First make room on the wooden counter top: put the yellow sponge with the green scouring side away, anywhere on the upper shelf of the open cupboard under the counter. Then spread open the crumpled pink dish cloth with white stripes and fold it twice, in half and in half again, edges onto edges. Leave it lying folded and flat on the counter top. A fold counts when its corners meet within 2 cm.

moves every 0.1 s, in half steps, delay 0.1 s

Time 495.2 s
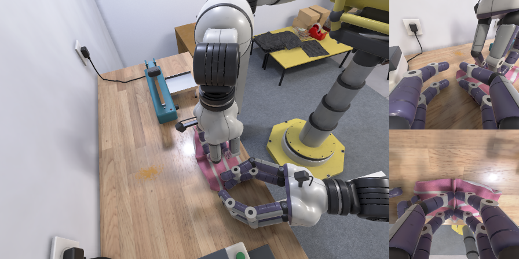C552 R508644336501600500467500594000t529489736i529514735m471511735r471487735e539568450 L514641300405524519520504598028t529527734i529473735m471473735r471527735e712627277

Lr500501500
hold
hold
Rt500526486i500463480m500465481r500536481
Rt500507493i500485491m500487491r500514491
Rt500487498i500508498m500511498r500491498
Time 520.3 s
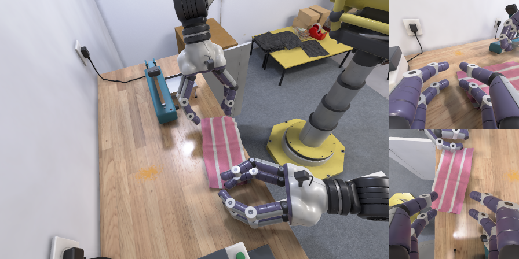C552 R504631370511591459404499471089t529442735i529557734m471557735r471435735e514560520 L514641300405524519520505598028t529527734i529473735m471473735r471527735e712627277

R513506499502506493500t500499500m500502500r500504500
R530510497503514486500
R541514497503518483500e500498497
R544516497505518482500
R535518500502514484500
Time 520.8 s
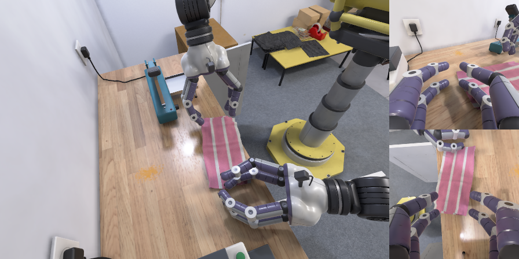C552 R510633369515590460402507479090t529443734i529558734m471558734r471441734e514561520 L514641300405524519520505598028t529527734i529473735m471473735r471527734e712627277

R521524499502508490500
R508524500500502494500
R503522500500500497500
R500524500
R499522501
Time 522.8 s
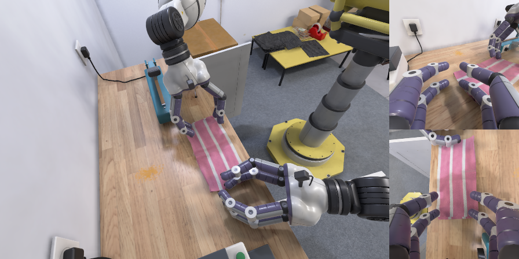C552 R498641366527590465406515468090t529443734i529558734m471557735r471442734e514568507 L514641300405524519520505598028t529527734i529473735m471473735r471527734e712627277

R501490499t500512500i500488500m500489500r500512500 L500490500
R501474499m500488500r500512500 L500476500
R503460494501506499500t500512500i500488500m500488500r500512500 L505462506500498500500
R507458490504514499500t500512500i500488500m500488500r500512500 L514456515500496500500
R509470483510526499500t500512500i500489500m500488500r500512500 L530470532500494500500
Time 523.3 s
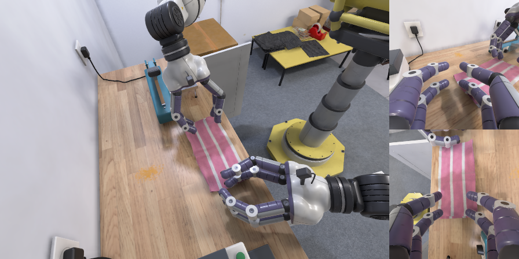C552 R498637365526590464406516470065t529455734i529546734m471546735r471454735e515566507 L515637301405524518520504598028t529527734i529473735m471473735r471527735e712626276

R509482478513536499500t500505500i500489500m500488500r500512500 L549486552501492499500
R511494476514542498500t500505500i500496500m500495500r500505500 L560498564503490500500
R509498475514544498500i500496500m500496500r500504500 L563500567504488502500
R509502475516544499500t500504499i500496499m500495499r500504499e515462466 L566500570504488502500
R509502475514542500500t500501500i500499500m500499500r500501500e515464464 L564498568503490503500
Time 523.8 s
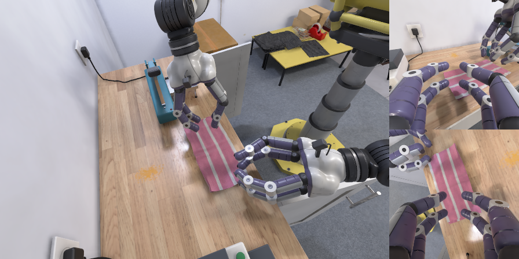C552 R500633360517593467402520505040t529468734i529533734m471532735r471468735e517558501 L528633314404525511512503599028t529527734i529473735m471473735r471527735e720639280

R509500475514542500500t500503499i500496499m500496499r500504499e517468457 L564500568503490503500
R509502475516542499500t500500501i500500501m500501501r500499501e521468453 L563502570503490500500
R509502475516542499500 L553502560503490500500
R508502473514542500500 L542500548503492500500
R508502473514542500500m500501500 L526502530
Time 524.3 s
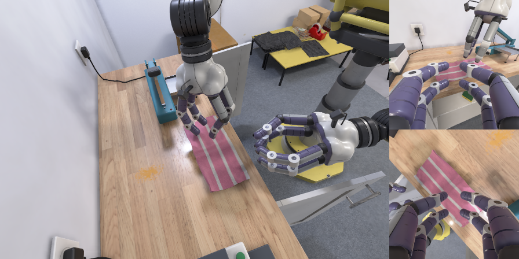C552 R502633354507597476413518546036t529470735i529531735m471530735r471470735e522550489 L544632330403524501501501600028t529527734i529473735m471473735r471527735e727657289

R508504473516544499500
R508504473516544499500
R508502473516542499500
R509500472514542500500
R509502472516544502500 L500500500500500500500
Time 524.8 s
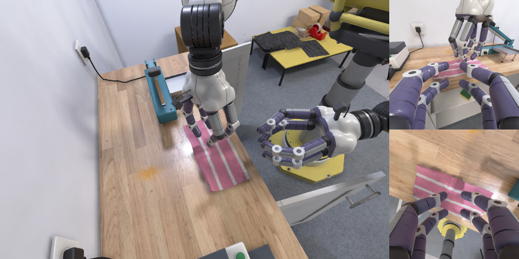C552 R504634347502599488439511579036t529469735i529531735m471531735r471469735e529547472 L548632334403524499499500600028t529527734i529473735m471473735r471527735e728660292

R509504475516540502500 L500502500
R506504478514536500500
R503502483508524500500
R502502493
R500502500500500503500
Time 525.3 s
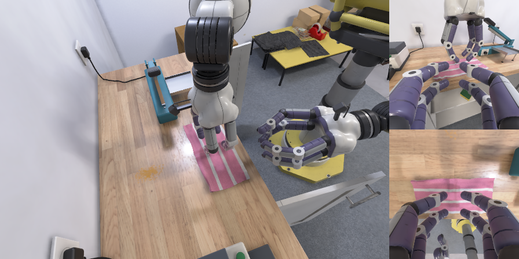C552 R505635342501600500470501595036t529469735i529531735m471531735r471469735e539548455 L548632334403524499499500600028t529527734i529473735m471473735r471527735e728661292

hold
hold
hold
R497512503500498500500t500498500i500502500m500502500r500498500
R497528503500494500500
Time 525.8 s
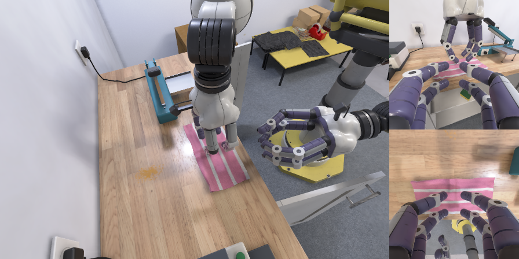C552 R505635342500600500470500595036t529469735i529531735m471531735r471469735e539548455 L548632334403524499499500600028t529527734i529473735m471473735r471527735e728661292

R497536503500494500500e494510503
R497534503500496500500e496508504
R500526503
R501522501500498500500
R500522500 L500500500
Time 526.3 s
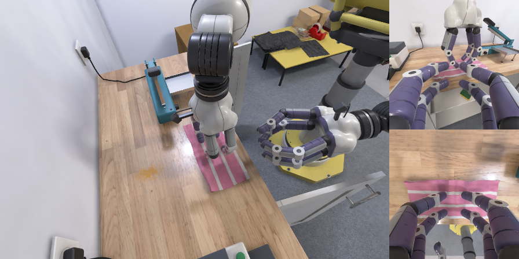C552 R505643342500600500466500594040t529468735i529533735m471533735r471467735e538551455 L548632334403524499499500600028t529527734i529473735m471473735r471527735e728660292

R500518500
R500512500
hold
hold
hold
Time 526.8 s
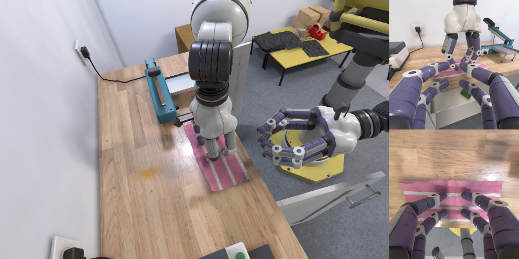C552 R505646342500600500466500594040t529468735i529533735m471533735r471468735e538552455 L548632334403524499499500600028t529527734i529473735m471473735r471527735e728660292

Rt500506500i500494500m500494500r500506500
hold
Rt500506500i500494500m500494500r500506500
Rt500506500i500494500m500494500r500506500
Rt500506500i500494500m500494500r500506500
Rt500506500i500494500m500494500r500506500
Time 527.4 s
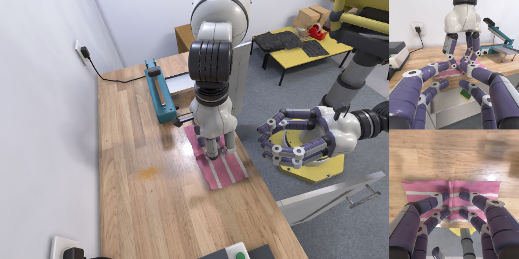C552 R505646342500600500466500594023t529477735i529525735m471525735r471476735e538552455 L548632334403524499499500600028t529527734i529473735m471473735r471527735e728660292

Rt500506500i500494500m500494500r500506500
Rt500506500i500494500m500494500r500506500
Rt500506500i500494500m500494500r500506500
Rt500506500i500494500m500494500r500506500
Rt500506500i500494500m500494500r500506500
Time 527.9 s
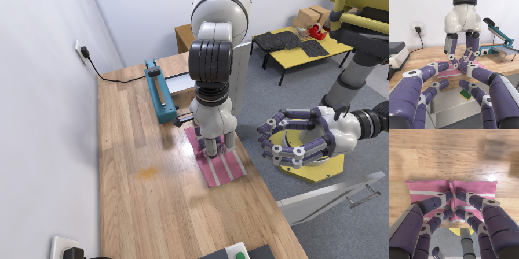C552 R505646342500600500466500594005t529486735i529516735m471516735r471485735e538552455 L548632334403524499499500600028t529527734i529473735m471473735r471527735e728660292

Rt500506500i500494500m500494500r500506500
Rt500507499i500493499m500493499r500506499
Rt500503499i500497499m500496499r500503499
Rt500513494i500483493m500484493r500516493
Rt500523488i500468484m500469484r500531484
Rt500533483i500455475m500456475r500544475
Ri500455475m500456475
Rt500532483r500544475
hold
R499506501
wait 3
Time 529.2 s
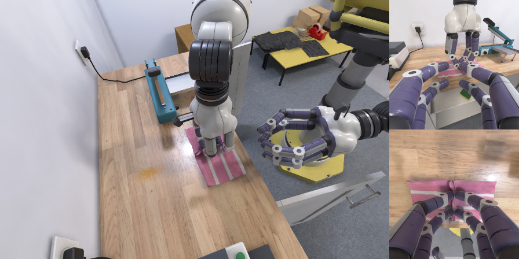C552 R505646342500600500466500594000t529489736i529514736m471513736r471487736e538552455 L548632334403524499499500600028t529527734i529473735m471473735r471527735e728660292

R500506500
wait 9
R500492500 L497500508
R500476500 L494500520
R500464500 L492500524
R500458500 L494500522
R500458500 L494500522
R500458500 L492500524
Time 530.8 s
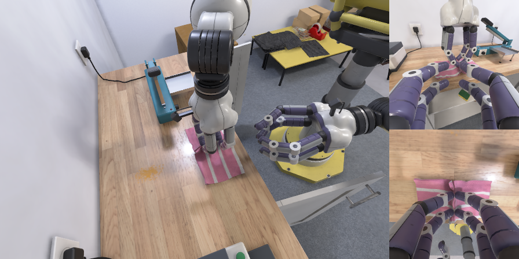C552 R505640342500600500466500594000t529489736i529514736m471513736r471487736e538549456 L546632338403524500499500600028t529527734i529473735m471473735r471527735e725662294

R500456503 L492500524
R500452503 L494500522
R500450503 L494500522
R500448503 L492500524
R501450504 L492500524e483530535
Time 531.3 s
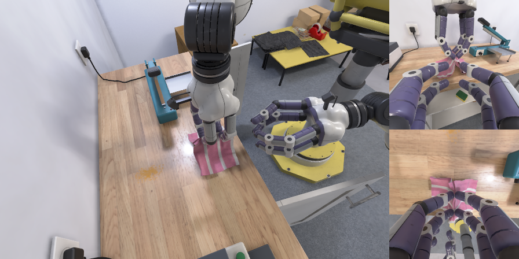C552 R505627343500600500466500594000t529489736i529514736m471513736r471487736e540544456 L544632344403524499499500600028t529527734i529473735m471473735r471527735e720664298

R500452503 L494502522e483548555
R500454506 Le490538542
R500456506
R498458507
R500458508
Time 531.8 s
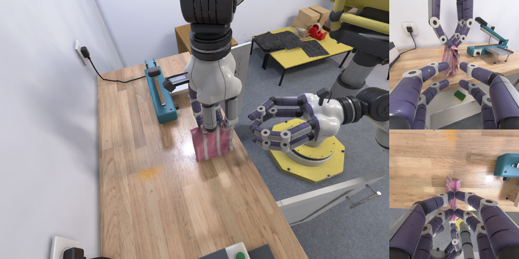C552 R505615344500600500466500594000t529489736i529514736m471513736r471487736e542539456 L543632348403524500500500600028t529527734i529473735m471473735r471527735e717671306

R500460508
R501466507
R500480503
hold
hold
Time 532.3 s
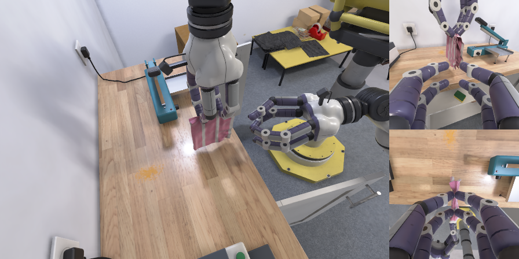C552 R505605346500600500466500594000t529489736i529514736m471513736r471487736e543535457 L543632348403524500499500600028t529527734i529473735m471473735r471527735e717671306

hold
hold
hold
hold
hold
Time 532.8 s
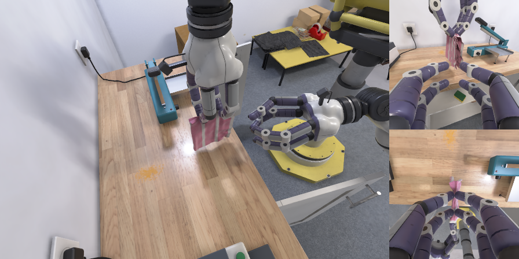C552 R505605346500600500466500594000t529489736i529514736m471513736r471487736e543535457 L543632348403524499499500600028t529527734i529473735m471473735r471527735e717671306

hold
hold
hold
hold
hold
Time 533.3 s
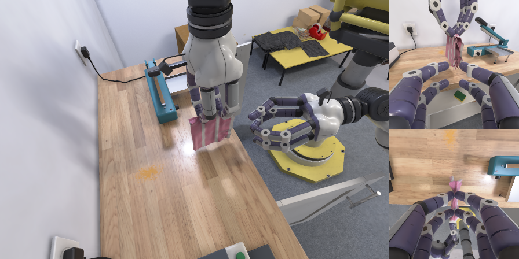C552 R505605346500600500466500594000t529489736i529514736m471513736r471487736e543535457 L543632348403524499499500600028t529527734i529473735m471473735r471527735e717671306

hold
hold
hold
hold
hold
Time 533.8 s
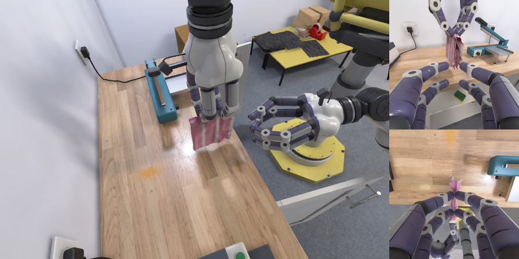C552 R505605346500600500466500594000t529489736i529514736m471513736r471487736e543535457 L543632348403524499499500600028t529527734i529473735m471473735r471527735e717671306

hold
hold
hold
hold
hold
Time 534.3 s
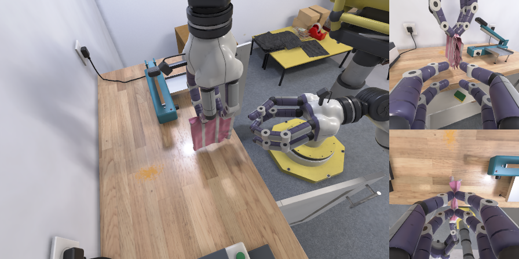C552 R505605346500600500466500594000t529489736i529514736m471513736r471487736e543535457 L543632348403524499499500600028t529527734i529473735m471473735r471527735e717671306

hold
hold
hold
hold
R495502518e491488525 L496500507500506500500
R488504536 L491502511500510500500
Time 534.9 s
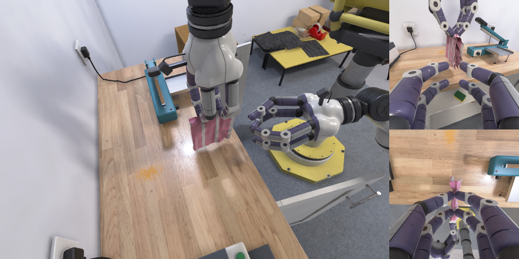C552 R505605346500600500466500594000t529489736i529514736m471513736r471487736e543535457 L543632349403524500500500600028t529527734i529473735m471473735r471527735e717671306

R480504552 L490502512499512499500
R480506557 L491502511500512497500
R480506560 L493502510500512497500
R480504560 L493500513500514497500
R478504559 L491500511500514497500
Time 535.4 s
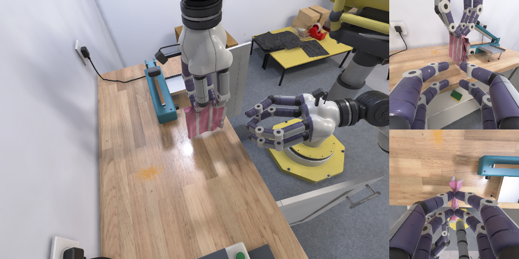C552 R500607360499600500466500594000t529489736i529514736m471513736r471487736e536532471 L541633352404525510510500599028t529527734i529473735m471473735r471527735e717666301

R479508556 L490502510501512499500
R482508550 L491502511500512500500
R489504538 L493502513499512499500
R494500520 L491502511500512497500
R497502506 L491500511501512499500
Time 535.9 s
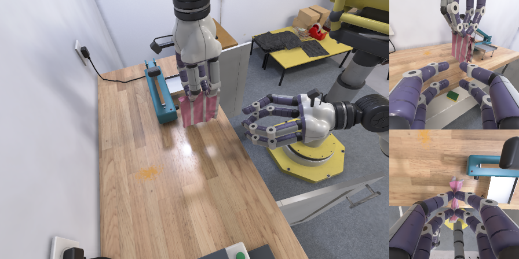C552 R496608372499600499466500594000t529489736i529514736m471513736r471487736e530531485 L538633356406527520521500598028t529527734i529473735m471473735r471527735e716660296

R503516489e505502487
R508528476e508506479 L499500499500504500500
R511528468
R512522461
R513516458
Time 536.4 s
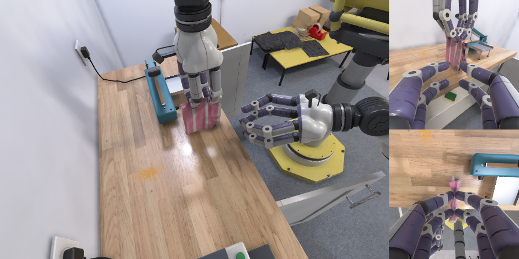C552 R497613368500600500466500594000t529489736i529514736m471513736r471487736e531533481 L537633357407527525525500597028t529527734i529473735m471473735r471527735e715656293

R514512457
R513514455
R513516455
R515518455
R515518458
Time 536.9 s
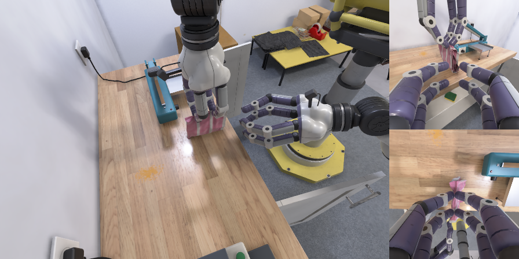C552 R501617356501600501466500594000t529489736i529514736m471513736r471487736e535537469 L537633357407527524525500597028t529527734i529473735m471473735r471527735e715656293

R511522462
R508522468
R505514482
hold
hold
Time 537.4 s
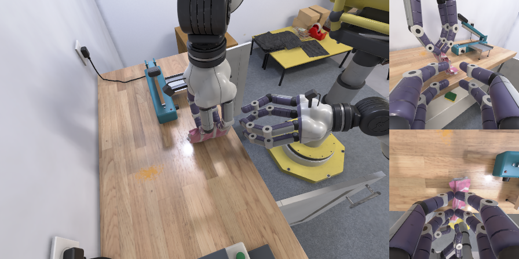C552 R503622348500600501466499594000t529489736i529514736m471513736r471487736e538541460 L537633357407527525525500597028t529527734i529473735m471473735r471527735e715656293

hold
hold
hold
hold
R503514486
R509528472
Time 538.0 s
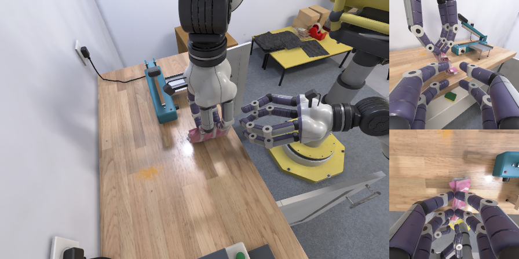C552 R503622348500600500466500594000t529489736i529514736m471513736r471487736e538541461 L537633357407527525526500597028t529527734i529473735m471473735r471527735e715656293

R512536464500500500500
R511534462
R512534464
R512538461
R512538461
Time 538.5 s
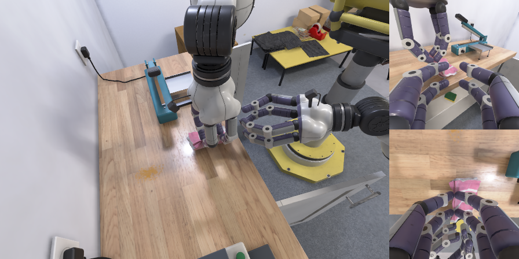C552 R506630340501600500466500594000t529489736i529514736m471513736r471487736e542547452 L537633357407527525525500597028t529527734i529473735m471473735r471527735e715656293

R512538464
R512538464
R510538464
R510534466
R508530473
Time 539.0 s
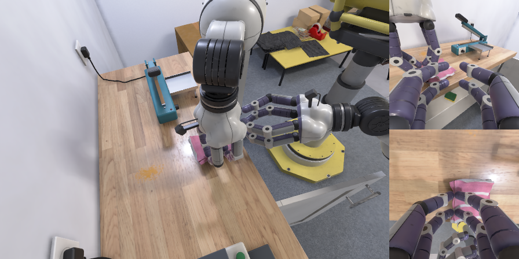C552 R509640330501600500466500594000t529489736i529514736m471513736r471487736e549556440 L537633357407527524525500597028t529527734i529473735m471473735r471527735e715656293

R506518483
hold
R499498499
hold
hold
